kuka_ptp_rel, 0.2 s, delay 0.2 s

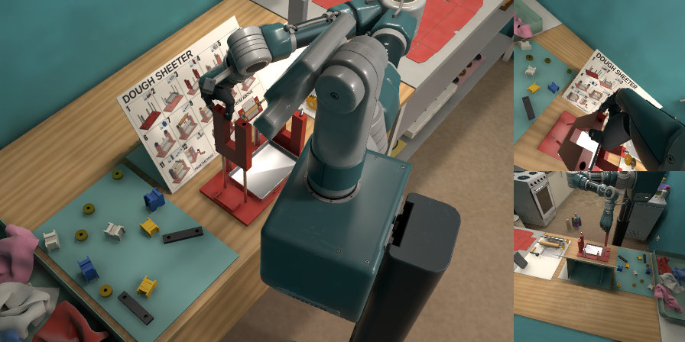R joints 73 90 -74 138 64 -78 67, 385 -289 308, -15 4 -99, 95 -27 -15, 17, tips 16 24 124, 16 67 125, 6 45 63, -10 43 56, -22 42 51. Torso joints 840. Base. Camera -39 460 1220, 25 -55 -80, -91 -41 0

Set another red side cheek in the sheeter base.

PTP_REL {A1 -0.62, A2 -0.02, A3 -0.47, A4 0.02, A5 -1.02, A6 0.67, A7 0.46}
GRIP(1.9)
